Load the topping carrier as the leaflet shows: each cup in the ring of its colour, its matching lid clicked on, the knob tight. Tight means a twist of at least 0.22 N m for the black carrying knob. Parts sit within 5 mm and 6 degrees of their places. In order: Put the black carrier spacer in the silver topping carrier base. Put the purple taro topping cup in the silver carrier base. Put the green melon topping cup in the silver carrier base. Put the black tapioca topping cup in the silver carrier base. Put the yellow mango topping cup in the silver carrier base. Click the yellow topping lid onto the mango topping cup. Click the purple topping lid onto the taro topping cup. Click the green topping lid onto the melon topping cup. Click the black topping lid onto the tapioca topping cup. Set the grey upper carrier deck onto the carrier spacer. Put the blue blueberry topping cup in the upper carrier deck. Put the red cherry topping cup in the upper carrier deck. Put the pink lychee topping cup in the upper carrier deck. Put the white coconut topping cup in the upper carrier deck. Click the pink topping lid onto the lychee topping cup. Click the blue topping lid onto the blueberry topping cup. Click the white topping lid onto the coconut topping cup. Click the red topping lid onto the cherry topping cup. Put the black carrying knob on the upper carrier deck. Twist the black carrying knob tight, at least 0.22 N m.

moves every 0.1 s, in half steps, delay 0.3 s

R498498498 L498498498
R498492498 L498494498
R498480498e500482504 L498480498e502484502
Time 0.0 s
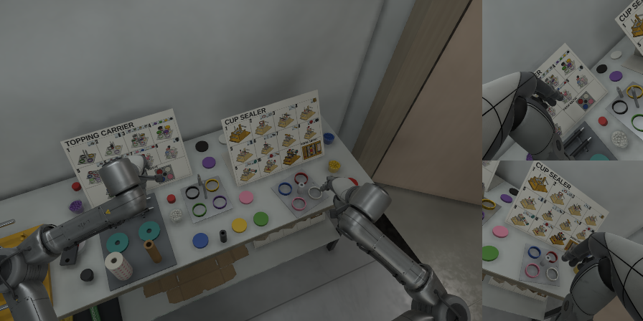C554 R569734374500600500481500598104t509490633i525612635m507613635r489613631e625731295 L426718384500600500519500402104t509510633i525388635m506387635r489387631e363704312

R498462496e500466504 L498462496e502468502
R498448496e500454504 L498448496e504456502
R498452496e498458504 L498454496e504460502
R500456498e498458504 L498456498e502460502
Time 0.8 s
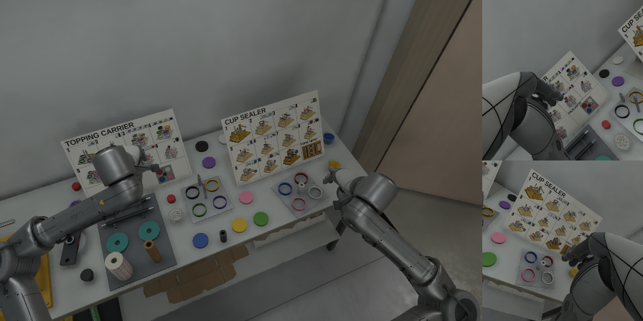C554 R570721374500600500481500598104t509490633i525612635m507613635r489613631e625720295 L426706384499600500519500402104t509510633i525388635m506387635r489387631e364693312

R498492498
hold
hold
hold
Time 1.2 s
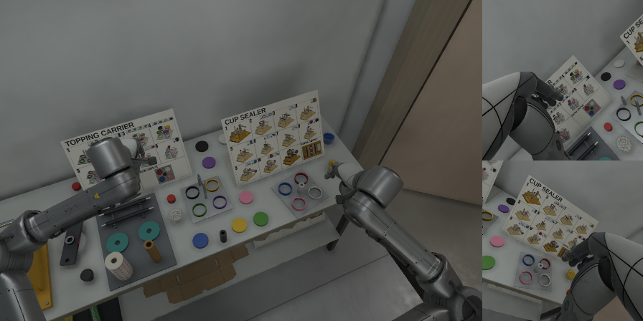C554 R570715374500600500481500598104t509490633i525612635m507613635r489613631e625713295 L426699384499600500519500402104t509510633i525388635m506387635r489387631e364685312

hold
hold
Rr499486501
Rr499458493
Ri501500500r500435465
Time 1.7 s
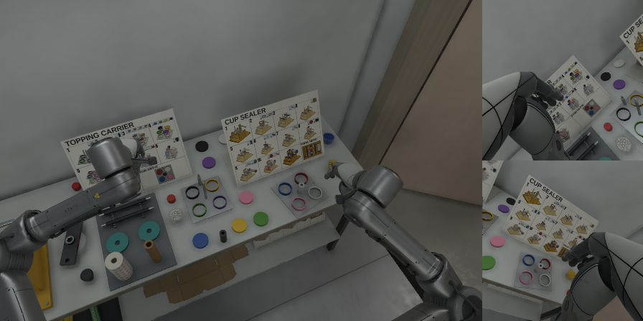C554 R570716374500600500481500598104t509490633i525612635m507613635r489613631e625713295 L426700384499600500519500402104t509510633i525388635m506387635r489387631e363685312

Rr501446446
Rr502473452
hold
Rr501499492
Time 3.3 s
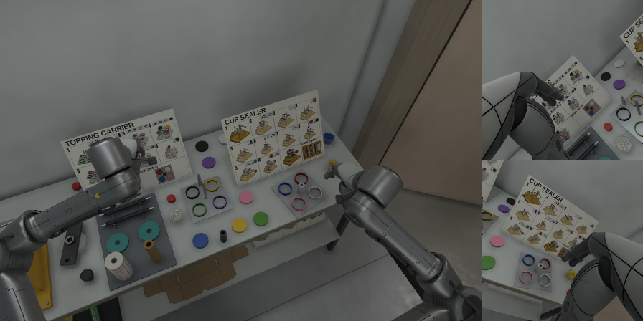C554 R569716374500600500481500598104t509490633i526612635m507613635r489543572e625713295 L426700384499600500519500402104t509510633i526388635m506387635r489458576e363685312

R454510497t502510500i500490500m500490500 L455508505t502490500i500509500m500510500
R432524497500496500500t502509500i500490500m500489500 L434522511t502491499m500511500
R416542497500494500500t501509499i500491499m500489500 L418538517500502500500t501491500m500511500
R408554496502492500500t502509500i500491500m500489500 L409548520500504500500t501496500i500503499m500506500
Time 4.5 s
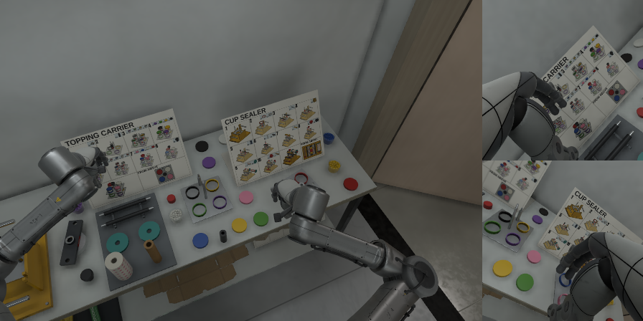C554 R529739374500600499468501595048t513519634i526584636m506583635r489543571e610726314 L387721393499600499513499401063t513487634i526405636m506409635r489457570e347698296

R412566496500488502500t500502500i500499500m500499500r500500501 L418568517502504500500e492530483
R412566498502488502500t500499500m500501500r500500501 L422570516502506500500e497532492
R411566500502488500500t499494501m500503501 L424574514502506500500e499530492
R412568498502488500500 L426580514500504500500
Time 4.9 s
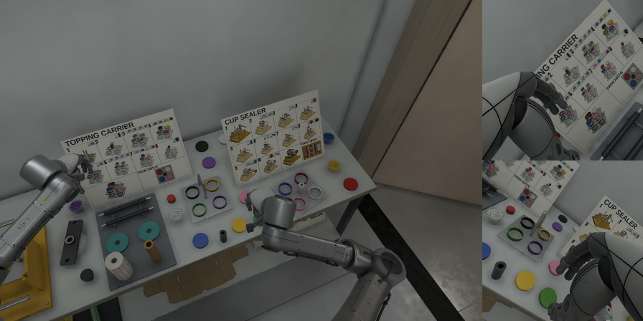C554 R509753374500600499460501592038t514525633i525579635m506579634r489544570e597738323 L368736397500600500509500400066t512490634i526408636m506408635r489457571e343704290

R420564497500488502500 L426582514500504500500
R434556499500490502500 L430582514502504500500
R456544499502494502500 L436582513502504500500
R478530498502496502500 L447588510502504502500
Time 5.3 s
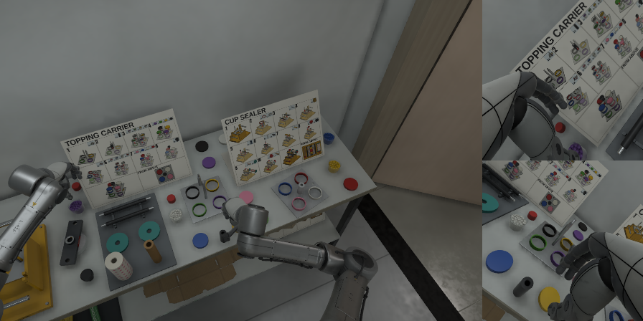C554 R490767374501600500452501588044t514521634i526581636m506581635r489543571e583748327 L351752401500600499504499400066t512490634i526408636m506408635r489457571e342710288

R494516497 L465582506
L484574502
R502500498 L500556502
L504536500
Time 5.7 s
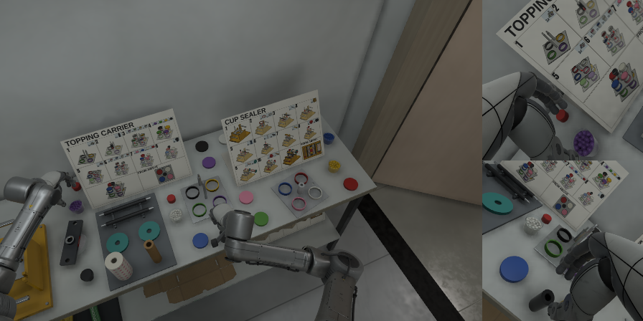C554 R481776374500600500448500586044t514521634i526581636m506581635r489543571e575754328 L337771404500600500501500400066t512490634i526408636m506408635r489457571e345717291

L504518498
L504504498
hold
hold
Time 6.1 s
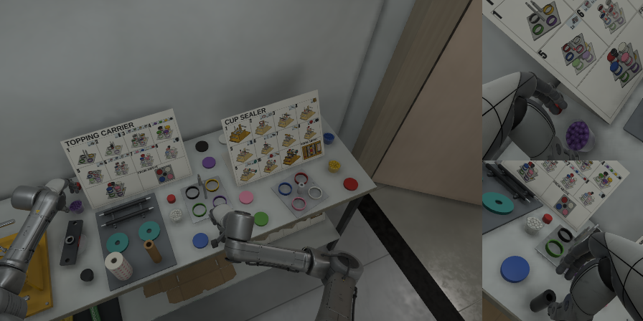C554 R481776374500600500448500586044t514521634i526581636m506581635r489543571e575755327 L336782404500600500501500400066t512490634i526408636m506408635r489457571e348724292

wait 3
R502496498 L504494496
hold
hold
R502498498
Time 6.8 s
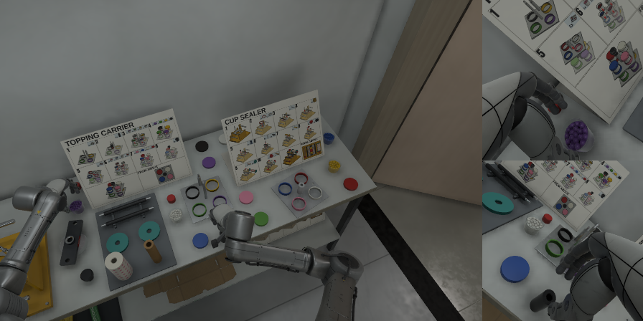C554 R481776374500600500448500586044t514521634i526581636m506581635r489543571e575755327 L336782405500600500501500400066t512490634i526408636m506408635r489457571e348724292

L502496498
R502502498
R502516498
R502530496t501503500i500498500m500498500
R502540496t501506500i500495500m500495500
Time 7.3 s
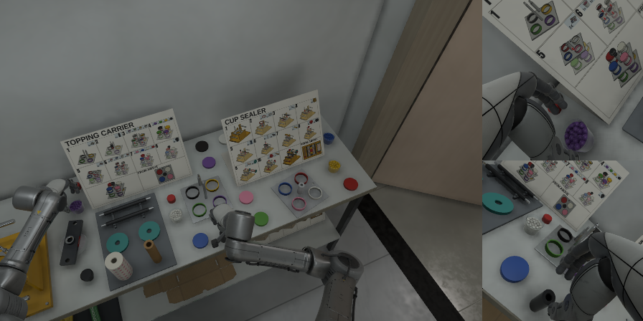C554 R481776374500600500448500586044t514521634i526581636m506581635r489543571e575754327 L337782404500600500501500400066t512490634i526408636m506408635r489457571e348724292

R502542496t501506500i500495500
R504532496t501505500i500494500m500495500
R502520496t501504500i500494500m500495500
Rt501504500i500494500m500495500
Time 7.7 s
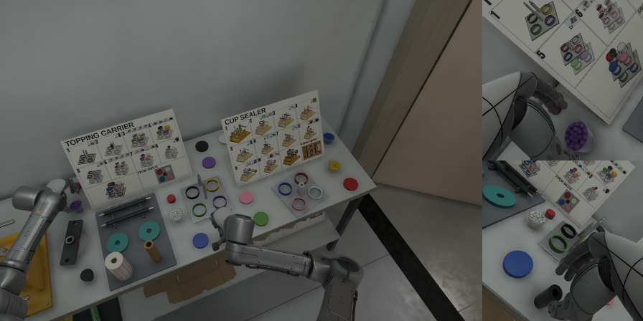C554 R481783374500600500448500586037t514524634i526578636m506578635r489543571e575757325 L337782404500600500501500400066t512490634i526408636m506408635r489457571e348724292

Rt501504500i500494500m500495500
Rt501504500i500494500m500495500
Rt501504500i500494500m500495500
Rt501504500i500494500m500495500
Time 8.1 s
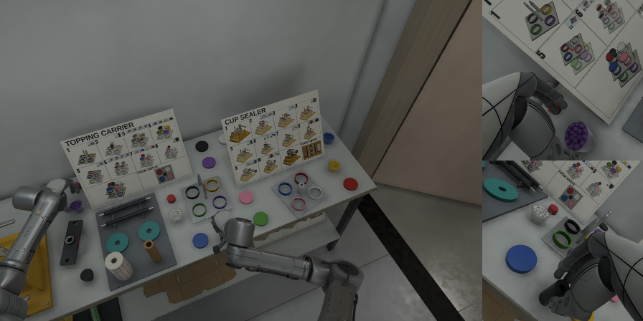C554 R481787373500600500448500586026t515529634i526571636m506572635r489543571e576760322 L337782404500600500501500400066t512490634i526408636m506408635r489457571e348724292

Rt500502499i500498499m500499499
Rt501507498i499498499m500498499r500500499
R502500498t501512497i499496498m500497498r500500497
Rt501513497i499495498m500495498
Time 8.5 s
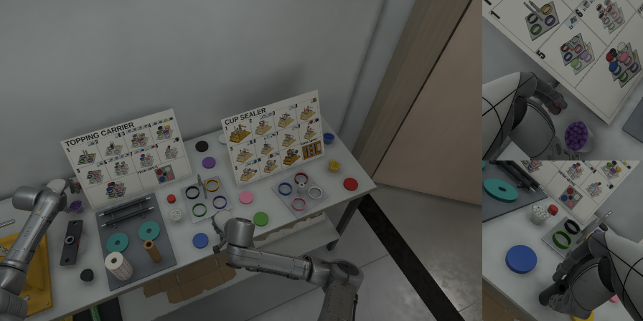C554 R481787373500600500448500586019t515531635i526565636m506568636r489543571e576760322 L337782404500600500501500400066t512490634i526408636m506408635r489457571e348724292

Rt501512497i499494498r500500497
Rt501511497i499493498m500494498r500500497
Rt501511497r500500497
R502494500t501511497r500500497
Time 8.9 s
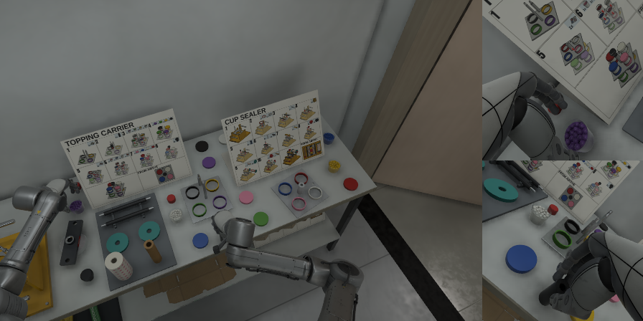C554 R481787373500600500448500586018t516533634i526566635m506568635r489543569e576760322 L337782404500600500501500400066t512490634i526408636m506408635r489457571e348724292

R502490500t501511497r500501497
R502480502t501511497r500501497
R499466506t501511497r500501497
R494448519t501511497
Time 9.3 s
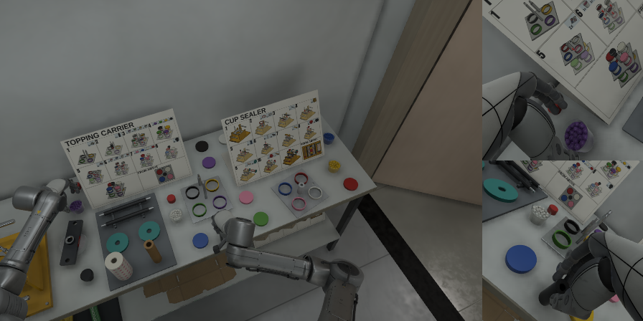C554 R482786374500600500448500586018t516533634i526565635m507568635r489543565e576759322 L337782404500600500501500400066t512490634i526408636m506408635r489457571e348724292

R486430539t501512497r500501498
R478418556t501512497i499494498
R470414567t501512497r500502499
R468416573t501512497
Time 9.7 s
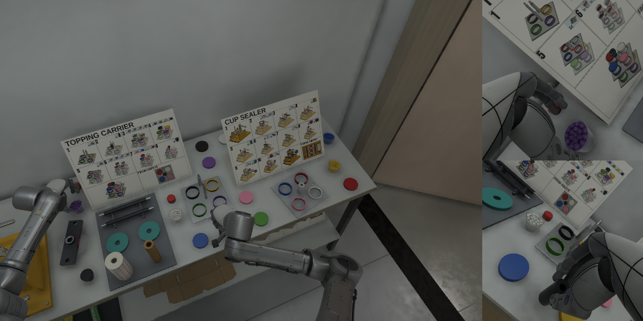C554 R480778377500600500448500586018t516532634i526565635m507568635r489545562e574756326 L337782404500600500501500400066t512490634i526408636m506408635r489457571e348724292

R466418575t501512497
R465424581t501512497
R462430588t501512497e439434546
R464446587t501512497e439438540
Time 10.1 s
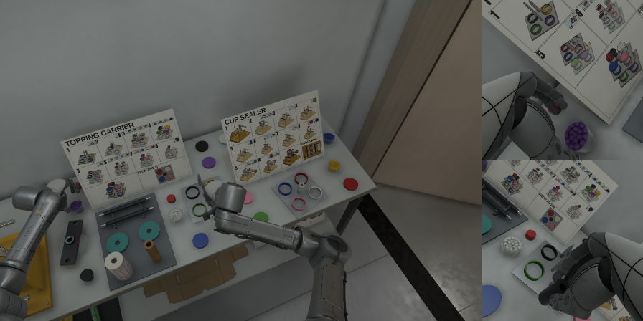C554 R474761391500600499448501586018t516532634i526565635m507568635r489547560e565745338 L337782404500600500501500400066t512490634i526408636m506408635r489457571e348724292

R469464579t501512497
R477482562t501512497
R485494541
R494502519
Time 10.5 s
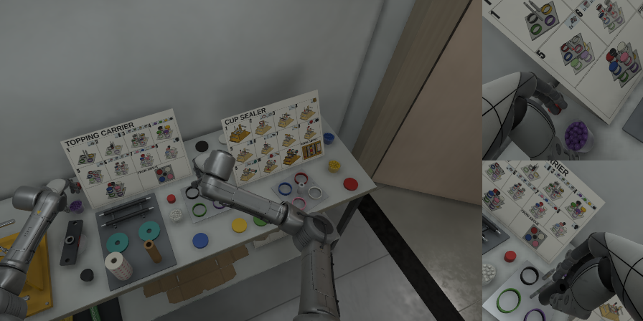C554 R466748410500600499448501585018t516533634i526565635m507568635r489547561e553731347 L337782404500600500501500400066t512490634i526408636m506408635r489457571e348724292

hold
hold
hold
hold
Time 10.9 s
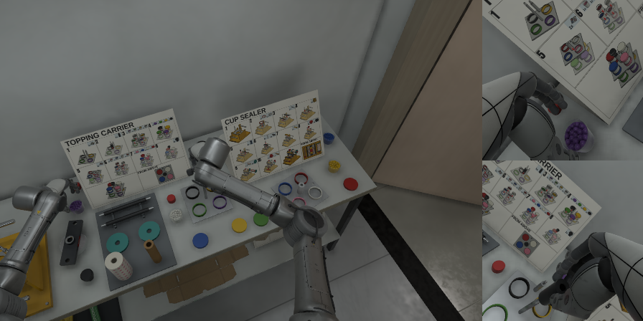C554 R463747417500600499448501586018t516533634i526565635m507568635r489547561e546727350 L337782404500600500501500400066t512490634i526408636m506408635r489457571e348724292

hold
R502502498
R500508498
R498510496500500498500
R500510496
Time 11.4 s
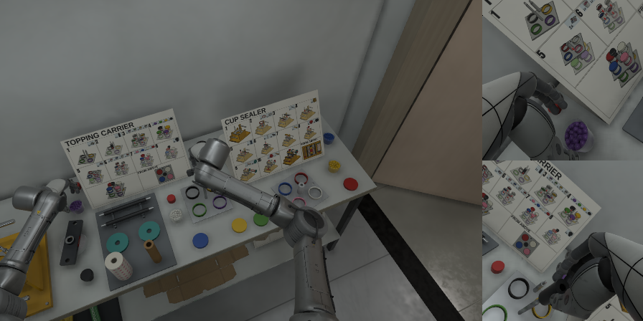C554 R463748417500600500448500586018t516533634i526565635m507568635r489547561e546727350 L336782404500600500501500400066t512490634i526408636m506408635r489457571e348724292

R500508496
R502508498
R502508498
R502508498
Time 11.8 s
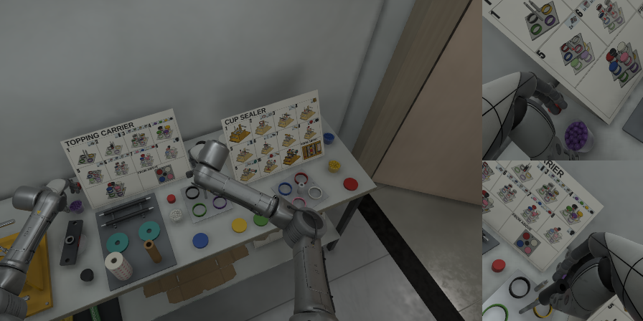C554 R462750417501600500448500586018t516533634i526565635m507568635r489547561e546728349 L336782404500600500501500400066t512490634i526408636m506408635r489457571e348724292

R502508498
R502506498
hold
hold
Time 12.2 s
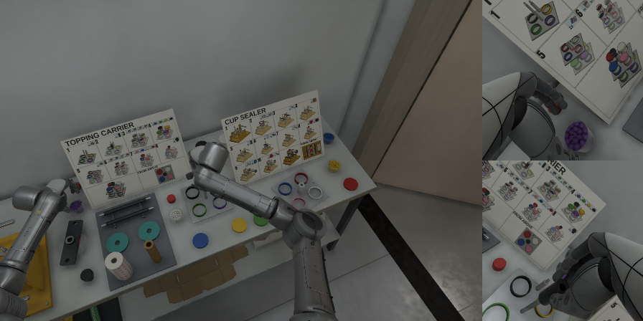C554 R462752417501600500448500586018t516533634i526565635m507568635r489547561e546729349 L337782404500600500501500400066t512490634i526408636m506408635r489457571e348724292

R502498498
hold
R502502498 L502502498
R502512498 L500516498
R502528498 L500530498t500497500i500502500m500503500
R502552498 L502538500t501495500i500504500m500505500
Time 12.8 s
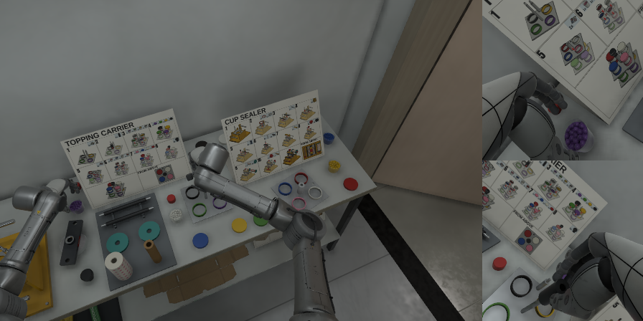C554 R462753417501600500448500586018t516533634i526565635m507568635r489547561e546730349 L337782404500600500501500400066t512490634i526408636m506408635r489457571e348724292

R502574498 L502538500t501495500i500504500
R502590498 L502528498500500500500t501495500i500505500m500505500
R500592498 L504514496t501496500i500505500m500505500
R500582498 L502504496t501496500i500505500m500505500
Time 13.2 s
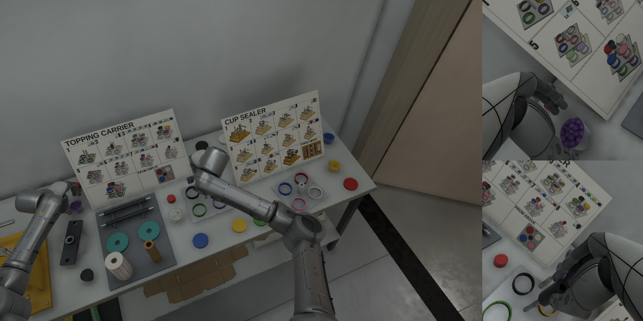C554 R462759417501600500448501586018t516533634i526565635m507568635r489547561e546733348 L336788405500600500501500400062t512488634i525410636m506410635r489457571e350727293

R502562498 Lt501496500i500505500m500505500
R502542498 L502496498i500505500m500505500
R502528500 Lt500501500i500506500m500502500
R502516500 Li500506500m501500500
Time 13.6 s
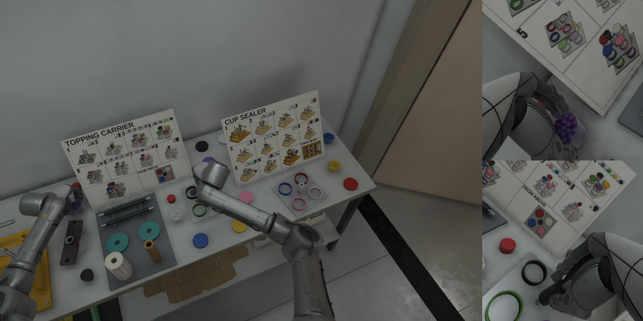C554 R462778417501600500448501586018t515531634i526564635m507567635r489547561e545743343 L336792405500600500501500400051t513483634i525416636m506416635r489457571e351729293

R502508500 Lt500497500i500501500m500501500
Lt501490499i500501499m500504499r500500498
Rt502513496i499496499m500497499 L502498498t501485499i499503499m500506499r500500497
Lt501487498i499505498m500506498r500500497
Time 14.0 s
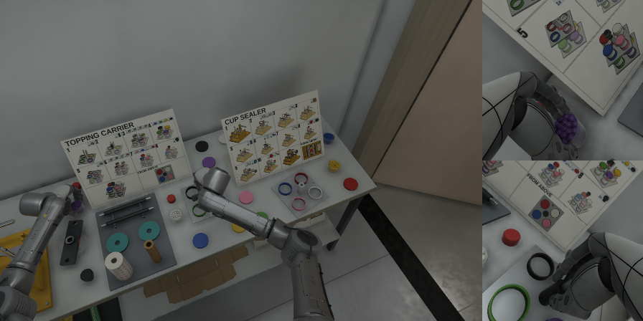C554 R462785417501600500448501586018t515531635i526564635m507567635r489547561e545746342 L336792405500600500501500400047t513484634i526421636m506419636r489457571e351729294

Lt501488498i499507499m500507498r500500497
Rt501508498i499498499m500498499 L502494498t501489498r500500497
Rt500501500i500499500m500499500 L502490498t501488498r500500497e503492506
R502498500498500500500t500500501i500501500m500501500 L502480498t501488498r500500497e499486506
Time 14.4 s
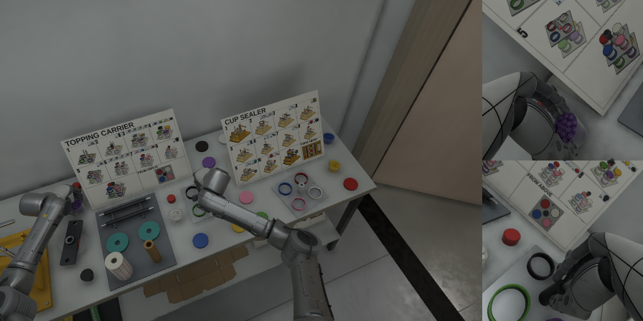C554 R462785417501600500448500586018t515531634i526564635m507566635r489547561e545746342 L336792405500600500501500400045t514480634i525420635m507419636r489457569e351729294

Rt500499500 L502466498t501488498r500499497
R504496498i500502500m500502500 L504450498t501488498r500499497
Rt500500499i500502500m500502500 L502426496t501488499r500499497
R502492496t500497499i500504500m500505500 L505414494t501488499r500499498
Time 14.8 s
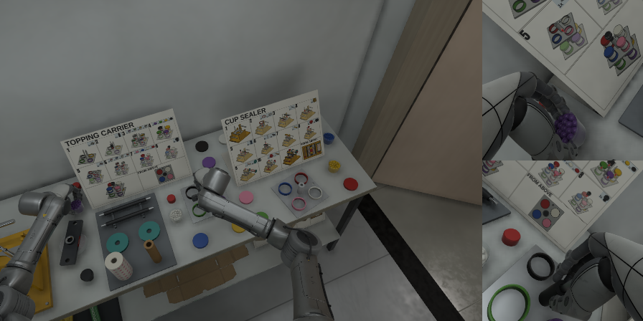C554 R462785417501600500448501585020t515529635i526564635m507567635r489547561e544746342 L336790405500600500501500400044t513481634i526421635m507420635r489457565e350727293

R500488496t499494499i500510500m500508500r500498504 L513418493t501488498r500499498
R502480498t499494500i500511500m500508500r500497507e499486508 L531436489500504500500t501488498r500498499
R502470500t500497500r500497507 L560452482500512500500t501488498
R506452499r500499506 L587468473498518498500t501488498
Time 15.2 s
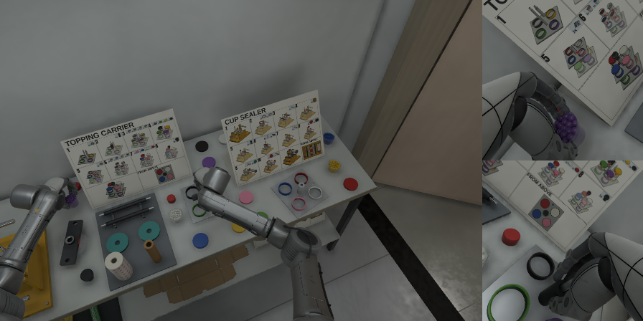C554 R462785417501600499448501585024t515528634i526567635m507569635r489547561e545746342 L336777405500600500501500400044t513481634i525421635m507420635r489455562e347721292

R512432497t500501500r500500504 L602482467498524498500t500488498e490496485
R524418501500502500500r500500503 L609494464500530500500t500488498e491500487
R538406506500506500500 L611500462500534500500t500488498
R546398505500508502500t499497500i500504500m500504500 L613506462498534498500t500488498
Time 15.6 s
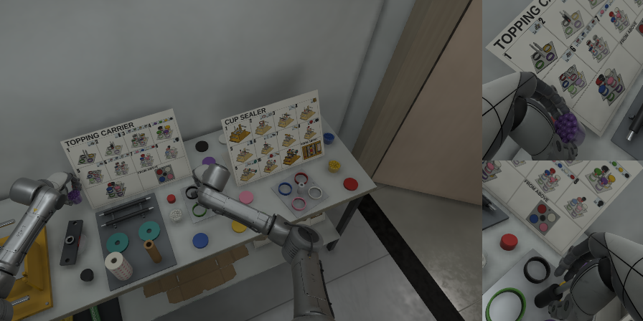C554 R462779417501600499448501586038t514523634i526577635m507577635r489543568e546742343 L347767401500600501494500400044t513481634i526421635m507420635r489453560e343718288

R550396501500508500500t499493500i500507500m500508500 L613510462498532498500t500488498
R550400499500508500500t498490500i500510500m500510500 L613514460498532498500t500488498
R550400499500508500500t498489500i500511500m500511500 L613514460498534498500t500488498
R550406501500508500500e525446511 L607514463498532498500t500488498
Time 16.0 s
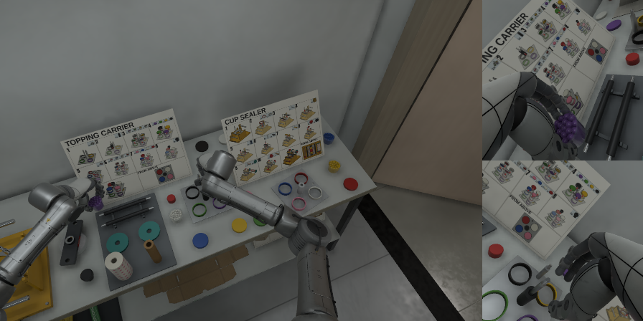C554 R469760418500600500451500587039t514523634i526578635m507578635r489543571e551735346 L370767394499600501472501404044t513481634i526421635m507420635r489453560e341718284

R546422503500506500500 L594514468500528498500t500488498
R538444502498506500500 L573512476500522500500t500488498
R524472499 L548510483500514500500t500488498
R514488500500502500500 L527504489498508498500t500488498
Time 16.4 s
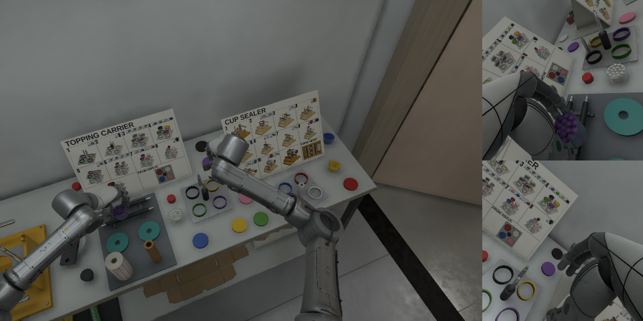C554 R479740419500600500456500590063t512511634i526591635m507590635r489543571e557725349 L392770386500600500451500413044t513481634i526421635m507420635r489453560e342722285

R506496499 Lt500488498
L504498498t500488498
Lt500488498
Lt500488498
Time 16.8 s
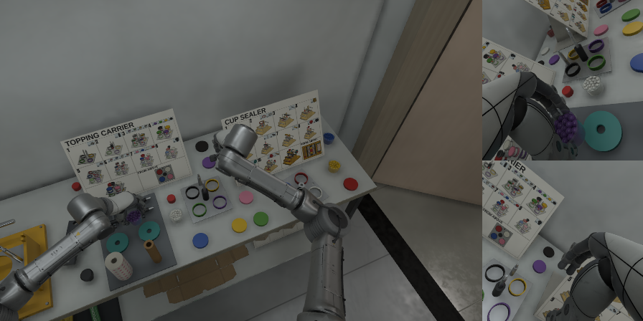C554 R485732419500600500459500591065t512510634i526592635m507592635r489543571e560720349 L403772383500600500441500419044t513481634i526421635m507420635r489453560e344724287

Lt500488498m500506499
Lt500488498
L500498498t500488498
L500500498t500488498
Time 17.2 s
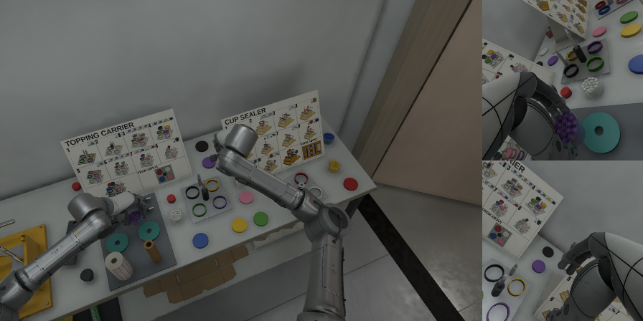C554 R485732419500600500459500591065t512510634i526592635m507592635r489543571e560720349 L404772383500600500441500419044t513481634i526421635m507420635r489453560e344724287

Lt500488498
L500498498t500488498
Lt500488498
Lt500488498
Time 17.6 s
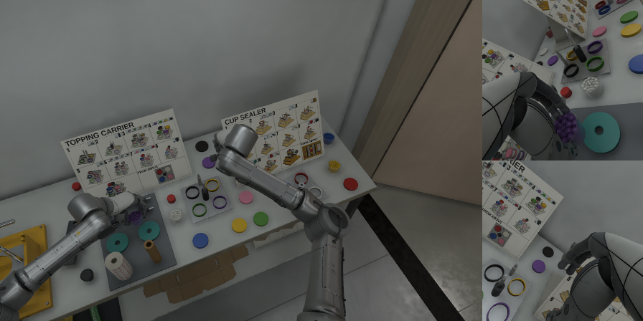C554 R485732419500600500459500591065t512510634i526592635m507592635r489543571e560720349 L404773383500600500441500419044t513481634i526421635m507420635r489453560e344724287

Lt500488498 B501497503
Lt500488498 B504489508
Lt500488498 B508480515
Lt500488498 B512471522
Lt500488498 B516462528
Lt500488498 B519455534
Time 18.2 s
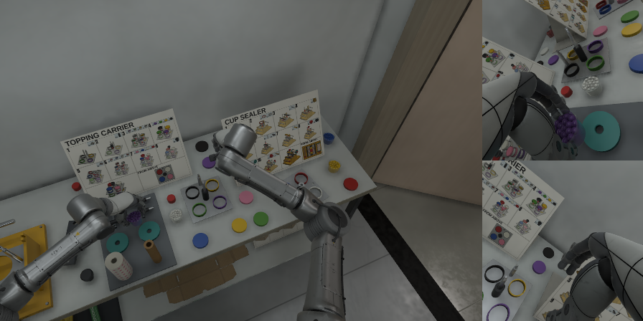C554 R484732420500600500458500591065t512510634i526592635m507592635r489543571e561720351 L403772383501600500442500419044t513481634i526421635m507420635r489453560e345724286

Lt500488498 B522449539
Lt500488498 B524443544
Lt500488498 B526439546
Lt500488498 B527436549
